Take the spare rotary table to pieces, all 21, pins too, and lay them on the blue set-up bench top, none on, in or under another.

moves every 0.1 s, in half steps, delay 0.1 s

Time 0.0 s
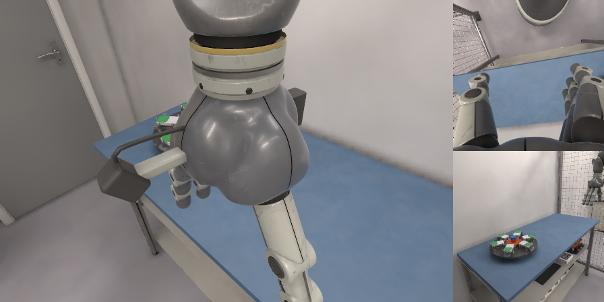C537 R499561290500600500445500584152t500408676i530590678m500590678r470590678e421434272

hold
B502500503
B506500511
B513500522
B519501533
B525501543
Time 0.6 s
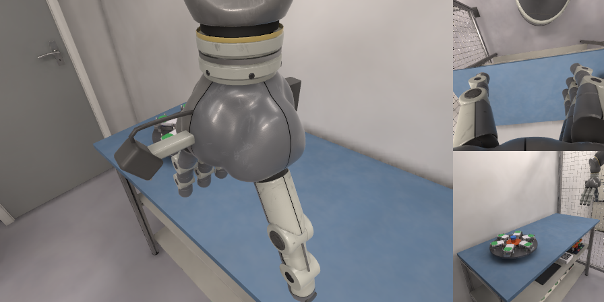C537 R500561298500600500441500581152t500408676i530590678m500590678r470590678e422434276

R500500504 B530501550
B534502558
B538502566
R498500502 B541503569
R498500502 B543503574
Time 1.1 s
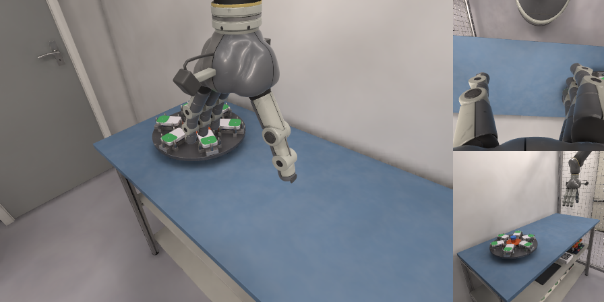C537 R500561337500600500425500566152t500408676i530590678m500590678r470590678e429434296

B544503575
B545503575
B544503575
B542503572
B540503567
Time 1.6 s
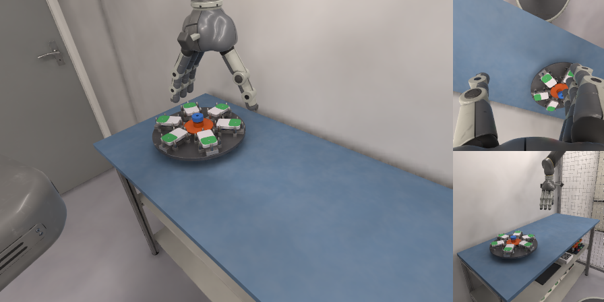C537 R486561386500600500409500541152t500408676i530590678m500590678r470590678e430434326

B536503561
B532502555
B527502545
B522501537
R502500498 B516501527
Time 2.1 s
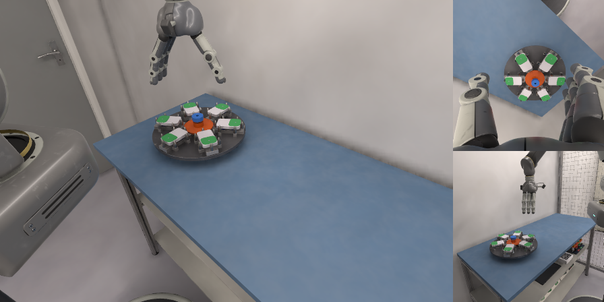C537 R467561419500600500402500520152t500408676i530590678m500590678r470590678e425434349

B510501517
R504498496 B504501507
R502498496
hold
hold
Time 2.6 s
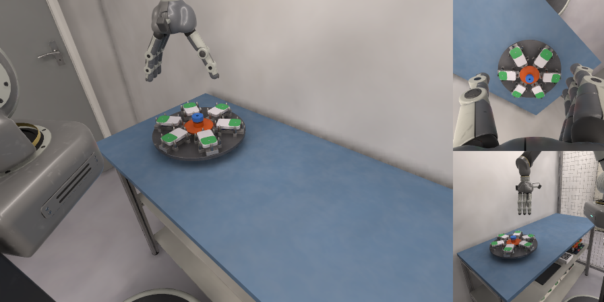C537 R463561424500600500401500517152t500408676i530590678m500590678r470590678e423434354

hold
Ri500502499r500502499 B500500500
Ri500511495r500511495
Ri500517491r500517491
Ri500523487r500523487
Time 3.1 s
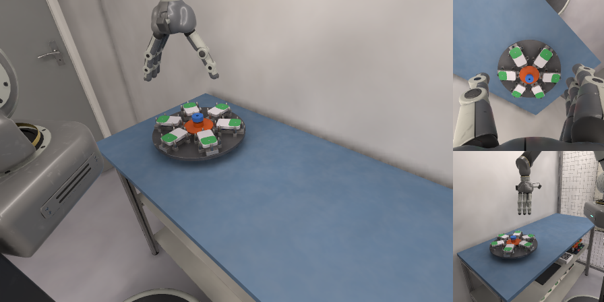C537 R463561424500600500401500516152t500408676i530597675m500590678r470597675e423434354

Ri500521487r500521487
Ri500518487r500518487
hold
hold
hold
